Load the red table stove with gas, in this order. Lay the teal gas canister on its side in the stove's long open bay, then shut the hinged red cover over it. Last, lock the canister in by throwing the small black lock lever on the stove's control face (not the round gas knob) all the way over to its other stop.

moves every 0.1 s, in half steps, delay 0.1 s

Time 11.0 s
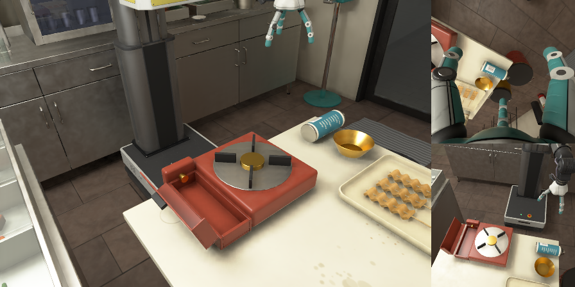C534 R557576517500600500580500560142t500418647i571541647m429541647e538515533

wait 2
R504500496500504500500
R509500491500512500500
R516500486500520500500
R523500478500528500500
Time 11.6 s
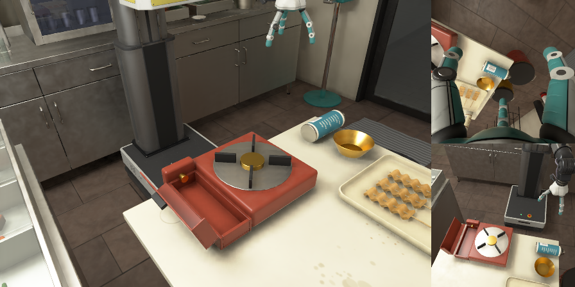C534 R558576516500600500584500555142t500418647i571541647m429541647e539515532

R529500473500536500500
R534500470500542500500
R536500466500548500500
R540500462500554500500
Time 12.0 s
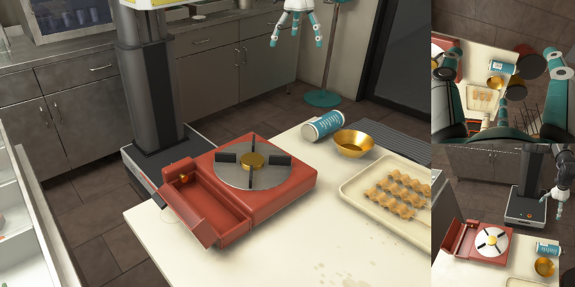C534 R564576510500600500595500531142t500418647i571541647m429541647e545515527

R545500457500558500500
R547500455500560500500
R547500455500560500500
R547500455500560500500
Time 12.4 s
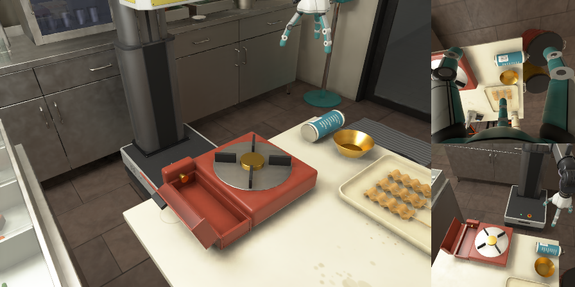C534 R574576501500600500599500490142t500418647i571541647m429541647e554515519

R545500457498560500500
R545500457498558500500
R543500461500556498500
R538500462500552498500
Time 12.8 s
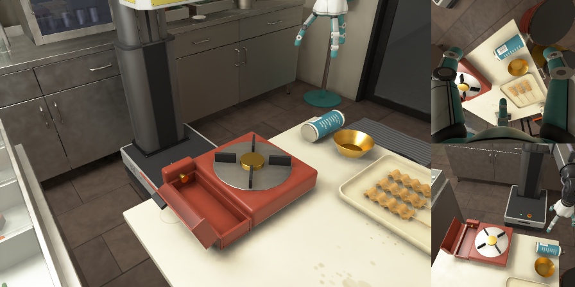C534 R583576492500600500587500450142t500418647i571541647m429541647e564515510

R534500468500546500500
R529500473500538500500
R525500477500530500500
R518500482500524500500
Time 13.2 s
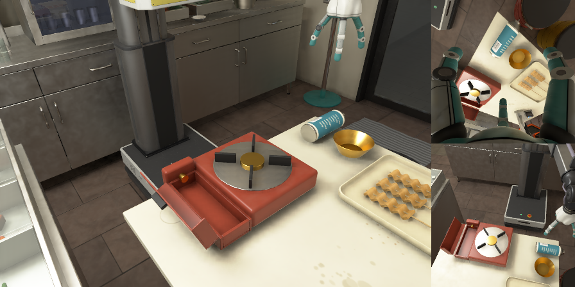C534 R590576486500600500567500426142t500418647i571541647m429541647e571515503

R511500489500516500500
R505500494
hold
hold
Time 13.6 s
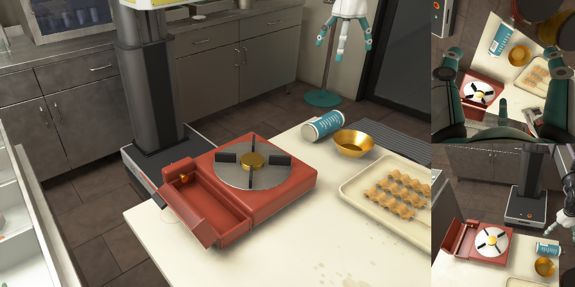C534 R592576484500600500560500420142t500418647i571541647m429541647e574515500

hold
R500502500
R500510500e500510502
R500520500e500520502
R500532500e500532502
R500542500e500540502
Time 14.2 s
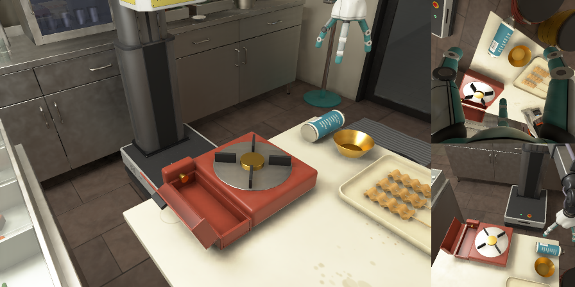C534 R592578484500600500560500420142t500418647i571541647m429541647e574517500

R500552500e500546502
R500560500e500548502
R500558500e500546502
R500560500e500546502
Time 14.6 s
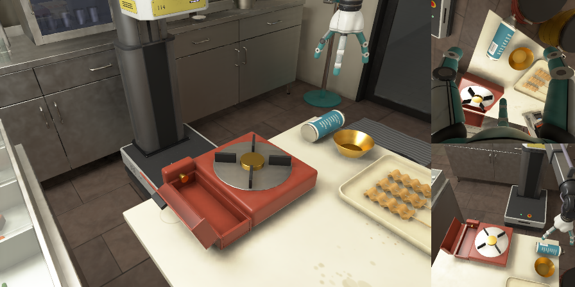C534 R592588484500600500560500420142t500418647i571541647m429541647e574526500

R500558500e500546502
R500560500e500546502
R500560500e500546502
R500560500e498546502
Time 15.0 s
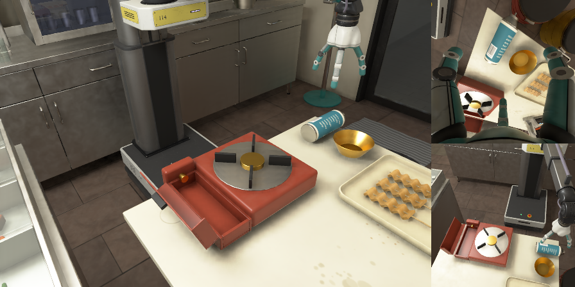C534 R592598484500600500560500420142t500418647i571541647m429541647e574536500

R500558500e498546502
R500560500e498546502
R500560500e498546502
R500560500e498546502
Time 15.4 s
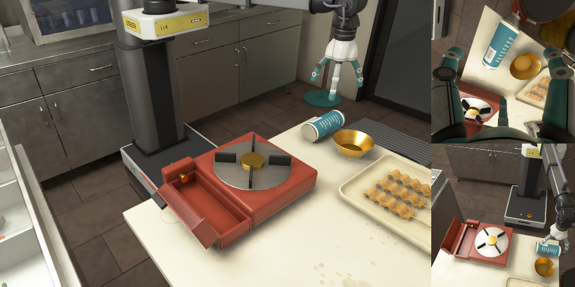C534 R592608484500600500560500420142t500418647i571541647m429541647e574546500

R500560500e498546502
R500558500e498546502
R500560500e498546502
R498560500e498546502
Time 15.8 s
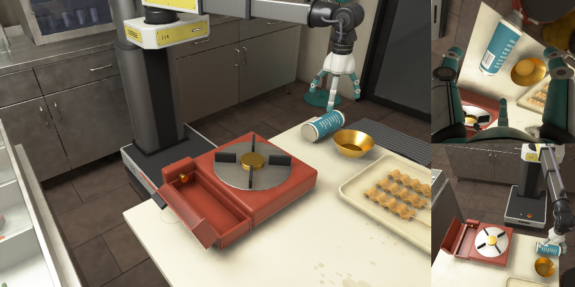C534 R592618484500600500560500420142t500418647i571541647m429541647e574556500

R498556500e498546502
R500550500e500546502
R500538500e500538502
R500522500
